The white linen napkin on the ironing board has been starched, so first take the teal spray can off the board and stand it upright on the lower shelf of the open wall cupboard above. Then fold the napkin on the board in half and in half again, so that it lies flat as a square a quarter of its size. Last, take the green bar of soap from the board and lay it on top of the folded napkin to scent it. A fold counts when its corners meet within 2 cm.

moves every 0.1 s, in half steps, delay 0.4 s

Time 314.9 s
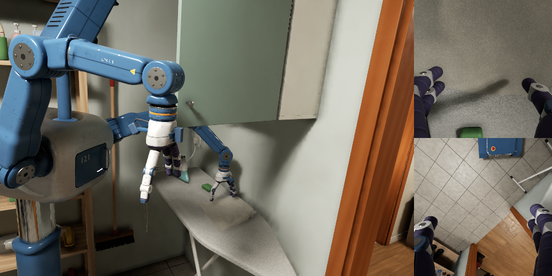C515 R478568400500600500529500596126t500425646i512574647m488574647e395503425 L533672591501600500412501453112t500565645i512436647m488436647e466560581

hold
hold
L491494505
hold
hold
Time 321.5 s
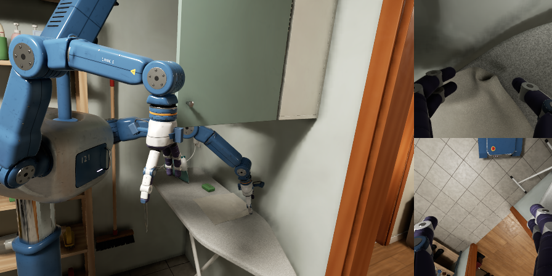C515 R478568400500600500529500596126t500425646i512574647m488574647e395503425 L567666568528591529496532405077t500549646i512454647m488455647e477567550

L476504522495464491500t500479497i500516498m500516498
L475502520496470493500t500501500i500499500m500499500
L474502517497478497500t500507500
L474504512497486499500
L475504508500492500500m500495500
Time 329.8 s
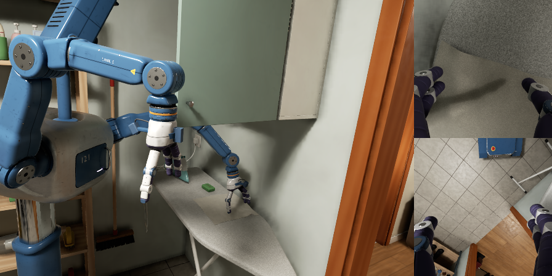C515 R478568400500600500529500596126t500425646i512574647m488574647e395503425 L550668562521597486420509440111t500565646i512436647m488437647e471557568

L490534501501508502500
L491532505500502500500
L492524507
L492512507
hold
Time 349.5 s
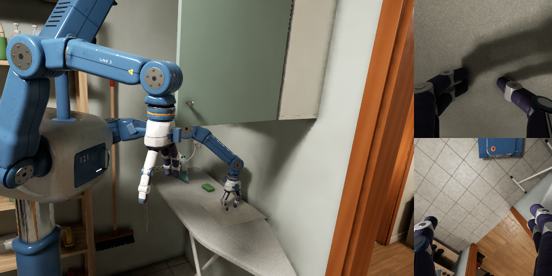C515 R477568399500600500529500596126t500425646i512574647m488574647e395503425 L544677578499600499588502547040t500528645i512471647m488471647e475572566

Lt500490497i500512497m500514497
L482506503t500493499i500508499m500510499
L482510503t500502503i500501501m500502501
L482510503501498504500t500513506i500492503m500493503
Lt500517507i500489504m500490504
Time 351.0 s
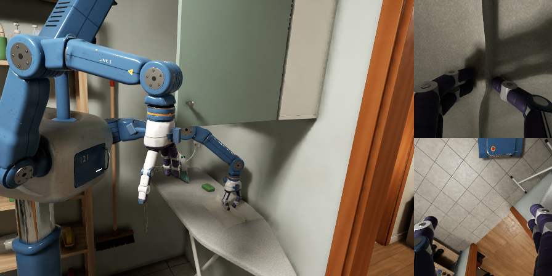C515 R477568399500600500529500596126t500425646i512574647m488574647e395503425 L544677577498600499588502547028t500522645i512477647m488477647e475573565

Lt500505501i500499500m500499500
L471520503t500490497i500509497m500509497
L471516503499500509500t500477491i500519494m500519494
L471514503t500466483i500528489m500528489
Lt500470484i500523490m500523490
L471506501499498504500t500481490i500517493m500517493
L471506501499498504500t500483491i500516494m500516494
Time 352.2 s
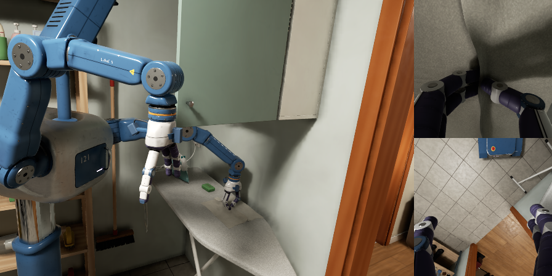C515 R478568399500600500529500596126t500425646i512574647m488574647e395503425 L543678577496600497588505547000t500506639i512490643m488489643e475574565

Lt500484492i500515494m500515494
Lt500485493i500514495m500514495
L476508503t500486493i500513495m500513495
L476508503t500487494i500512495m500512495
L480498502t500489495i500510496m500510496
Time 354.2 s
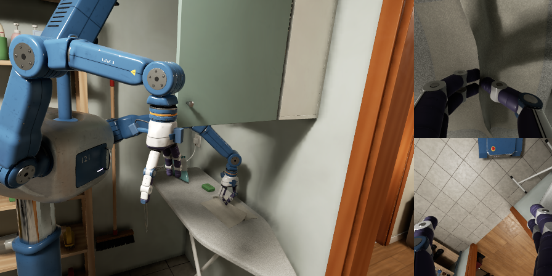C515 R478569400499600500529500596126t500425646i512574647m488574647e395503425 L538670576495600500590504544000t500506642i512490645m488489645e472561569

hold
hold
hold
hold
hold
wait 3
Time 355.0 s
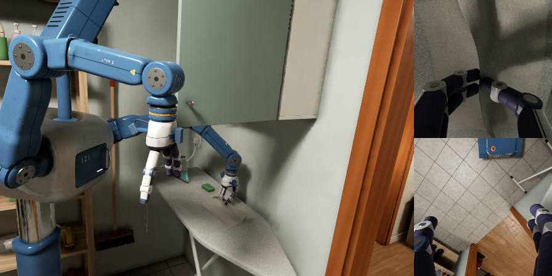C515 R478569400500600500529500596126t500425646i512574647m488574647e395503425 L538670576495600500590504544000t500506642i512490645m488489645e472561568

Li500509497
Lt500497499i500504498m500505498
Lt500507502i500497500m500497500
Lt500513503i500492501m500493501
Lt500515504i500491502m500491502
Lt500509502m500494501
Li500497501m500497501
Li500499500
L491490505
L489476506
L487460504503498497500t500495500i500505500m500505500
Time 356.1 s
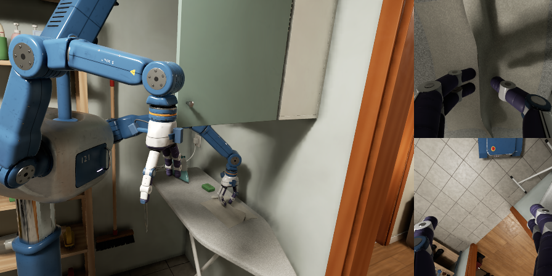C515 R478569400500600500529500596126t500425646i512574647m488574647e395503425 L538670576495600500590504544022t500520645i512481647m488481646e472561568

L475458500507494489500
L463464495510492484500t500499500i500501500m500501500
L458474492511492482500t500491497i500507498m500507498
L459486490510492480500t500499500i500502500m500502500
L462494491509494482500t500491497i500508498m500507498
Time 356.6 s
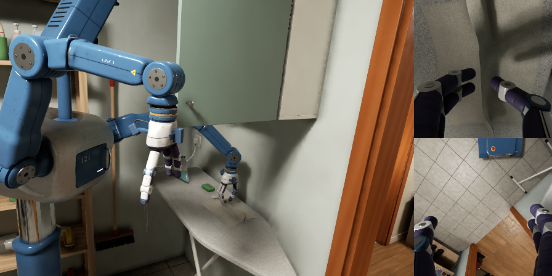C515 R478569400499600500529500596126t500425646i512574647m488574647e395503425 L537664575498600502589500545016t500517645i512484647m488484647e469554571

L464498492510494484500t500503502i500499501m500499501
L465504494508494487500t500503501
L467512496507494487500
L474526498505496490500i500498500
L482542502505496494500
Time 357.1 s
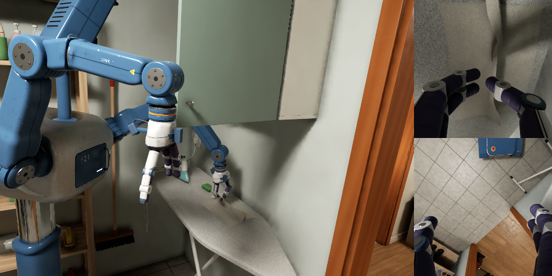C515 R478568400499600500529500596126t500425646i512574647m488574647e395503425 L530661571516598510585481549004t500511644i512490646m488489646e461544579

L489546506
L492544507
L491530505
L489516506
hold
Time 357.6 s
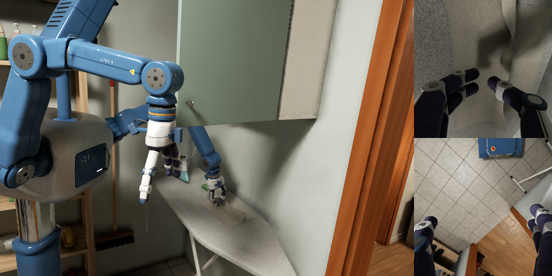C515 R478568400500600500529500596126t500425646i512574647m488574647e395503425 L527670570522596515582473551012t500515645i512486646m488487647e464547577

hold
hold
hold
hold
L487498506
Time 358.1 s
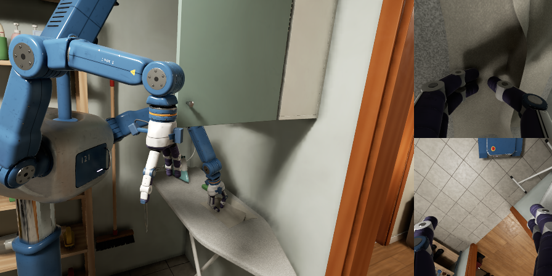C515 R478568400500600500529500596126t500425646i512574647m488574647e395503425 L528675570522596515582473551012t500515645i512486646m488487647e467550574

L487500506
hold
L487500504
L487500504502500499500
L487500504
L487500506
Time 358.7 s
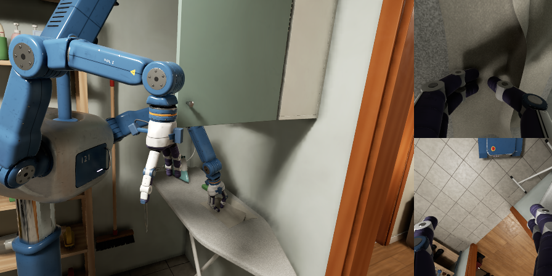C515 R478569400500600500529500596126t500425646i512574647m488574647e395503425 L528676570522596514582473551012t500515645i512486646m488487647e467551574

L485500505m500499500
L473500502500502500500
L462502499
L451504499i500498501
L442506497m500496501
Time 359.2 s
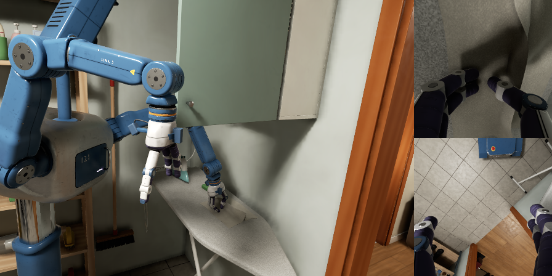C515 R478568400500600500529500596126t500425646i512574647m488574647e395503425 L528676570523596515582473551012t500515645i512486646m488487646e467551574

L437506494503502501500i500495502m500495502
L435508493503504501500i500493503m500493503
L431512494i500492503
L429514495501502502500i500491504m500491504
L427514496i500488504m500488504
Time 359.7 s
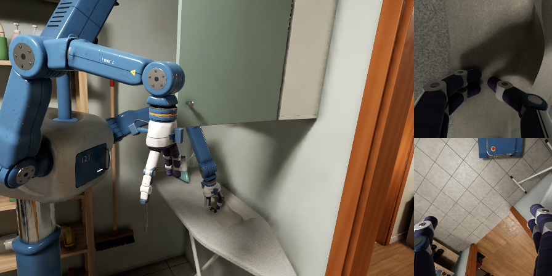C515 R478569400500600500529500596126t500425646i512574647m488574647e395503425 L521677568523596514582473550008t500515645i512491645m488490645e464550578

L427514496501502502500i500485505m500486505
L431516494i500483506m500483506
L434516496499502504500i500480507m500481507
L436516497i500478508m500478508
L439516500499502504500i500475508m500475508
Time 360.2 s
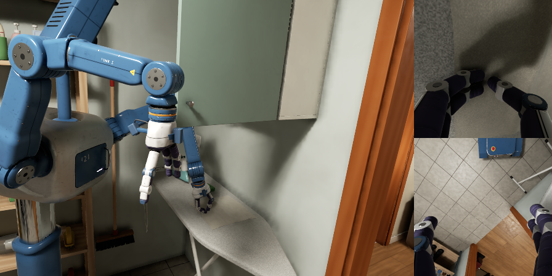C515 R478569399500600500529500596126t500425646i512574647m488574647e395503425 L508677565525596514583471547003t500515645i512495643m488494643e460550586

L446516502i500472509m500473509
L451514505i500470509m500470509
Li500467509m500468509
L476516512i500465509m500465509
Li500463509m500463509
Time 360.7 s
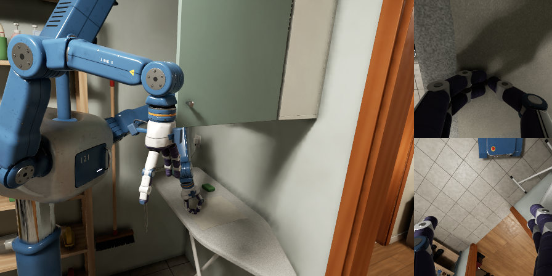C515 R478569399500600500529500596126t500425646i512574647m488574647e395503425 L496678561526596513585471545001t500515645i512497642m488497642e456552592

Li500461509m500461509
L481514512i500459509m500459509
L478510511i500457509m500458509
L478508511i500457508m500457508
L478510511i500458507m500458507
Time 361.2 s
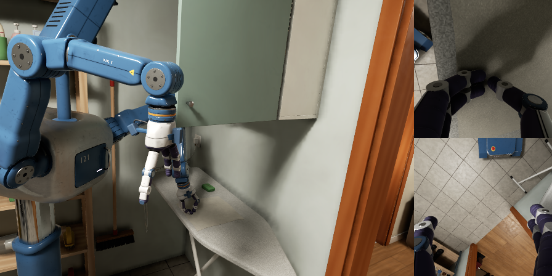C515 R478569399500600500529500596126t500425646i512574647m488574647e395503425 L493678561526596514585470544003t500515645i512495642m488495642e455553593

L478510511i500459506m500459506
L478508511
L479508513
L477508514i500466504m500466504
L474508512i500469504m500469504
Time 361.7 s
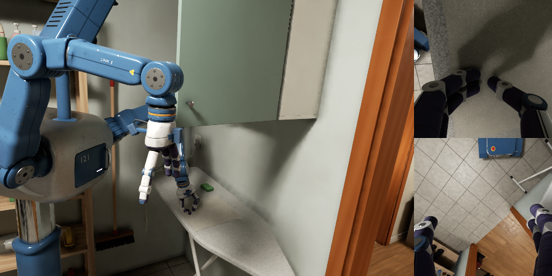C515 R477569399500600500529500596126t500425646i512574647m488574647e395503425 L493676560526596514585471544011t500515645i512487646m488487646e453553595

L473508513i500472504m500472504
L473508513i500474503m500474503
L474506512i500477503m500477503
L474504512i500479503m500479503
L476504512i500483503m500482503
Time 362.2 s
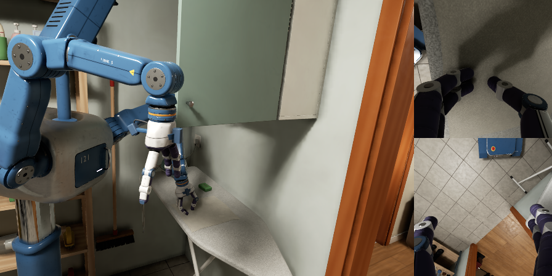C515 R478569399500600500529500596126t500425646i512574647m488574647e395503425 L491675560525596513585472545020t500515645i512478648m488478648e451554598

L476504512i500486502m500486502
L481502512i500488502m500488502
Li500491501m500491501
Li500494501m500494501
Li500496501m500496501
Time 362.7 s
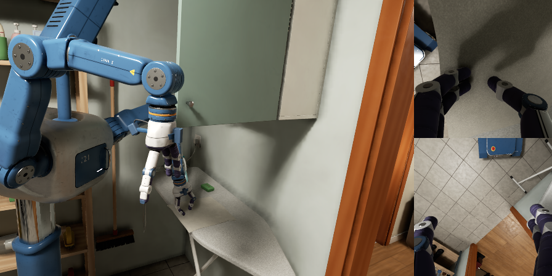C515 R478568400500600500529500596126t500425646i512574647m488574647e395503425 L488674559525596513585472545024t500515645i512474650m488474650e449555601

L488502514502500499500i500498501m500498501
Li500500501m500500501
Li500502500m500502500
L491500518i500503499m500502499
Li500504499m500504499
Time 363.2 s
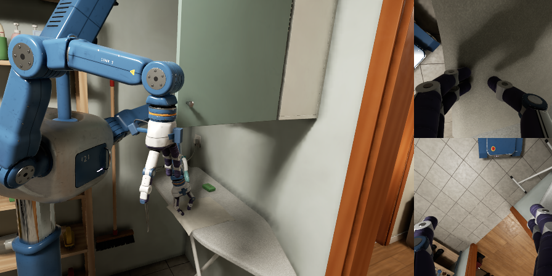C515 R478568399500600500529500596126t500425646i512574647m488574647e395503425 L487674559524596513585472545023t500515645i512475650m488475650e449555601

Li500505498m500504498
Li500505498m500505498
Li500505498m500505498
Li500504499m500504499
hold
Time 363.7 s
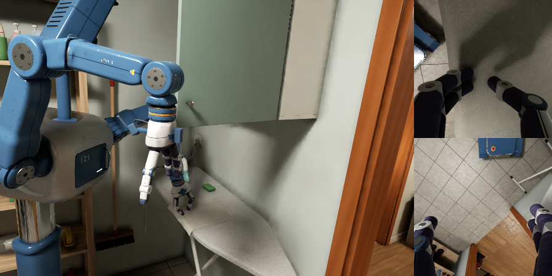C515 R478568400500600500529500596126t500425646i512574647m488574647e395503425 L486675559525596513585472545019t500515645i512480649m488480649e449556601

hold
hold
hold
hold
L487480511503500497500
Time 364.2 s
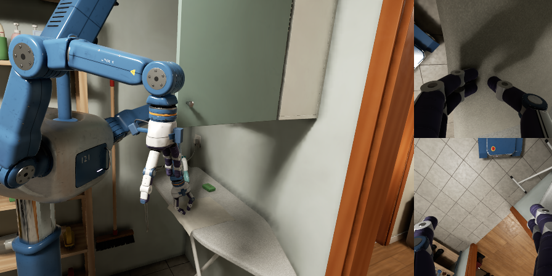C515 R478568400500600500529500596126t500425646i512574647m488574647e395503425 L487675559525596514585472545013t500515645i512486647m488485647e449556601

L478468511508500491500
L464470511512500484500
L456478512512500479500
L461484510509500482500
L472488511507500487500
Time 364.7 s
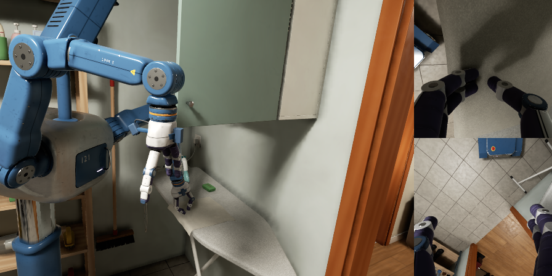C515 R478569400499600500529500596126t500425646i512574647m488574647e395503425 L486673559526595515584470544012t500515645i512486647m488486647e447556603

L481492512504500492500
L485494513503500495500
hold
hold
hold
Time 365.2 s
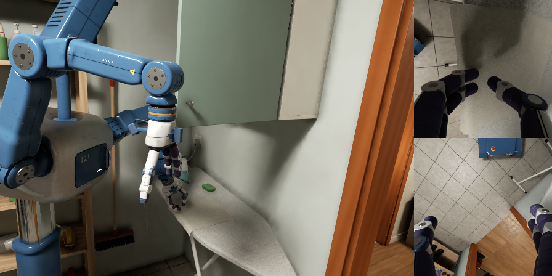C515 R478568400500600500529500596126t500425646i512574647m488574647e395503425 L479669558540589523579454541012t500515645i512486647m488486647e449558602

hold
hold
hold
hold
L494496514
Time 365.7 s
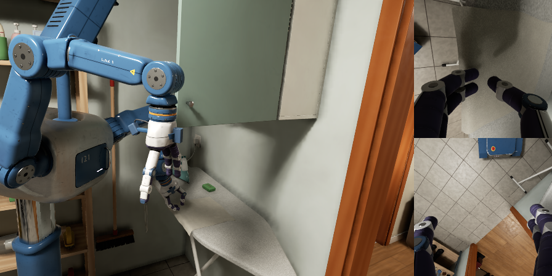C515 R478569400500600500529500596126t500425646i512574647m488574647e395503425 L479669558541588523578453541012t500515645i512486647m488486647e450558601

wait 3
Lt500503502i500497501m500497501
Lt500517505i500483504m500483504
Lt500537506i500464505m500464505
Lt500547501i500448500m500449500
Lt500542496i500459497m500459497
Li500472494m500472494
Lt500514496i500487496
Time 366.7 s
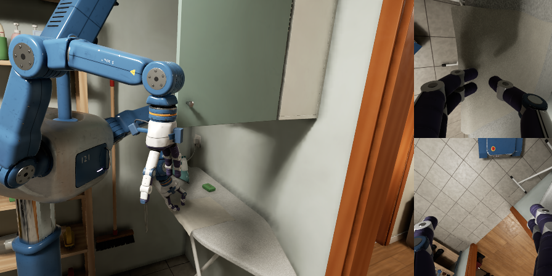C515 R478569400500600500529500596126t500425646i512574647m488574647e395503425 L479669558541588523578453541030t500524649i512478649m488477649e450558601

hold
hold
hold
L486498515501500497500t500489499i500512500m500512500
L481502514504498492500
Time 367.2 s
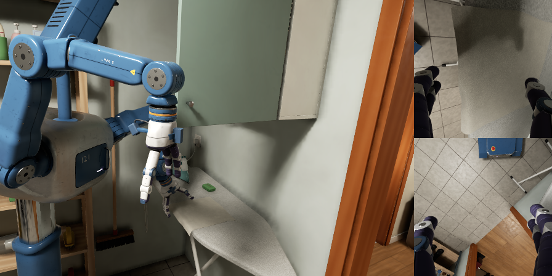C515 R478569400500600500529500596126t500425646i512574647m488574647e395503425 L479669558541588523578453541126t500573646i512428647m488428647e450558601

L477504514505498490500t500490499i500511499m500511499
L478504511505498490500t500492499i500510499m500511499
L478506509507496489500t500493500i500511500m500512500
L476508510507496489500t500493500i500512500m500513500
L478508509507496489500t500494500i500512500m500513500
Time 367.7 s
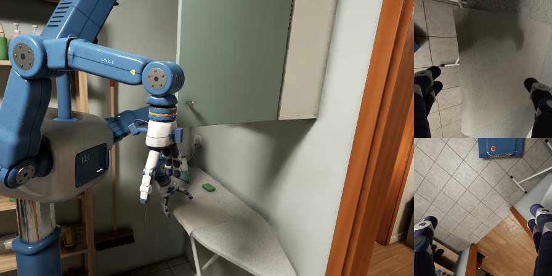C515 R478568400500600500529500596126t500425646i512574647m488574647e395503425 L477670559544586525576449541110t500564646i512438647m488438647e455557595

L479508507507496489500t500493500i500512500m500512500
L477508507507496489500t500492500i500512500m500512500
L477508505507496487500t500491500i500512500m500512500
L475510506508496485500t500491500i500512500m500512500
L475512508510496484500t500491500i500512500m500511500
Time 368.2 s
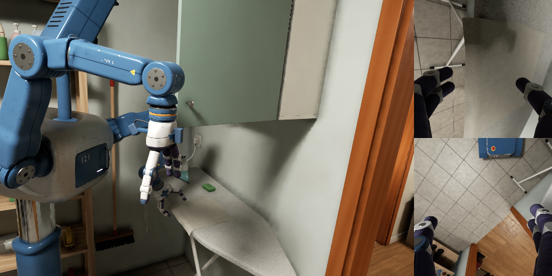C515 R478569400500600500529500596126t500425646i512574647m488574647e395503425 L473672559552579532568439540083t500555646i512453647m488455646e471558569

L474512510513494481500t500491500i500505500m500505500
L472512511514492479500t500488500i500505500m500504500
L471514509514492479500t500488500
L472514511516494478500t500497500i500503500m500503500
L475512514516494476500t500488497i500512497m500511497
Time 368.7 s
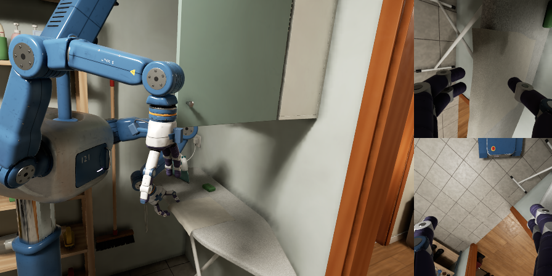C515 R478569400500600500529500596126t500425646i512574647m488574647e395503425 L468674560560570539559428538054t500542646i512470647m488471646e478573538

L478510517516494476500t500496499i500503499m500502499
L483510518518494478500t500484496i500510497m500510498
L485510517518494478500t500501501i500494501m500495501
L485510517518494478500m500495502
L485508519516494478500i500493502m500493502
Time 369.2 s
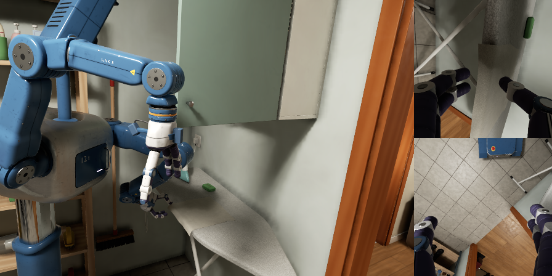C515 R478569399500600500529500596126t500425646i512574647m488574647e395503425 L462677563570550551540414530032t500528645i512478646m488479645e471596514

L487508519516494478500t500503501
L487508519517496480500
L488506514514496485500
L491504511509496489500
L494502506504498492500
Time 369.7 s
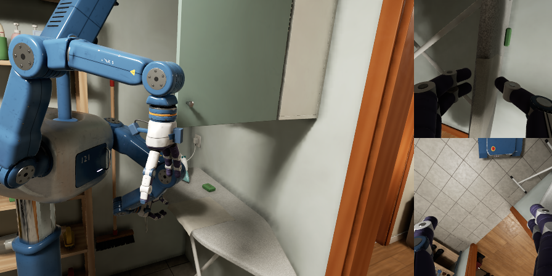C515 R478569400500600500529500596126t500425646i512574647m488574647e395503425 L459679568575527560520404517034t500526645i512475646m488475647e465611513

L495502504503500495500
hold
hold
hold
hold
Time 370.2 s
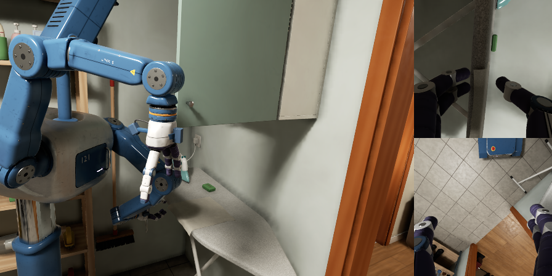C515 R478569400500600500529500596126t500425646i512574647m488574647e395503425 L457680571576512564509401509036t500527645i512474647m488475647e463617515

hold
L496500499
hold
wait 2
L510504505
L524508509
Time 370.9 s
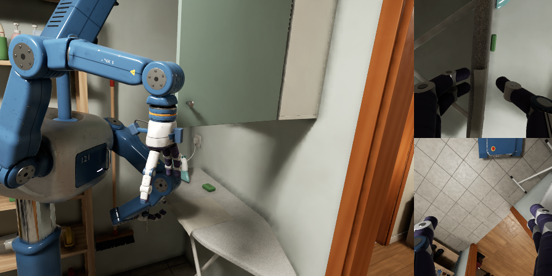C515 R478569400500600500529500596126t500425646i512574647m488574647e395503425 L457680570576511564508401508036t500527645i512474647m488475647e462617515

L529508514
L526504517
L518502517
L510500512m500501500
L502498506t500496499i500503499m500503499
L499496503t500496500i500505500m500505500
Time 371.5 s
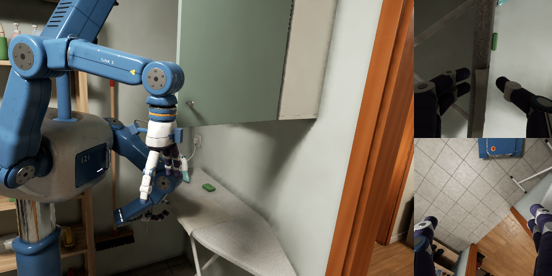C515 R478569400500600500529500596126t500425646i512574647m488574647e395503425 L462682572576511564508401508036t500527645i512474647m488475647e466615521

L496494501t500496500m500505500
Lt500496500i500504500m500504500
L496496501t500496500i500505500m500505500
L498494501t500496500i500505500m500505500
L498494501t500496500m500505500
